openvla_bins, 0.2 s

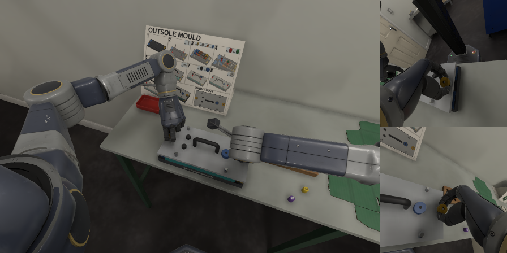R 178 95 604, -1 64 77, 66 -58 48, 20, tips 16 29 124, 24 63 125, 6 65 125, -10 43 56, -22 42 50. L -74 25 663, 0 64 77, -23 -75 62, 21, tips 15 -29 124, 24 -64 125, 6 -65 125, -10 -43 56, -22 -41 51. Base. Camera 604, 0 -64 -77

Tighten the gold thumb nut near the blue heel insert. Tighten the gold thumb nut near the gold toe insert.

128 128 128 129 129 129 15 127 127 128 129 129 128 128 130 129 128 128 128 128 128 128 128 127 128 128 129 130 15 128 127 128 128 128 128 128 128 128 128 128 128 128 128 128 128 128 128
